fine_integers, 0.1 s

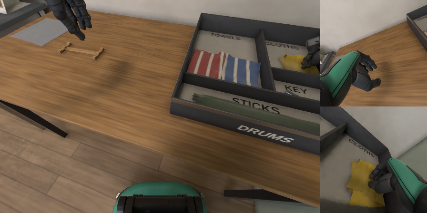R 615 -597 42, 23 -19 -95, 84 -46 29, 6, tips 15 36 125, 21 57 126, 4 58 126, -12 58 122, -28 60 109. L 509 186 232, 8 -17 -98, -100 -1 -8, 30, tips 15 -24 125, 21 -69 125, 4 -69 126, -13 -69 122, -27 -71 109. Base. Head 0 43. Camera 182 0 386, 55 0 -83, 0 -100 0
61504,-59652,4216,24657,14355,1467,612,1526,3630,12459,2054,5732,12568,423,5753,12567,-1241,5829,12151,-2783,5983,10907,50873,18558,23204,21752,-21610,2719,2981,1524,-2447,12464,2108,-6932,12537,412,-6924,12564,-1279,-6942,12181,-2740,-7139,10944,0,0,0,-10,7491

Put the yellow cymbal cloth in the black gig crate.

61524,-59693,3229,24657,14354,1473,600,1513,3626,12427,2055,5710,12580,421,5829,12555,-1238,5845,12139,-2774,6032,10908,50876,18568,23197,21751,-21609,2718,3024,1541,-2380,12462,2103,-6962,12605,417,-6897,12581,-1276,-6948,12178,-2745,-7155,10945,6,6,-3,-8,7491
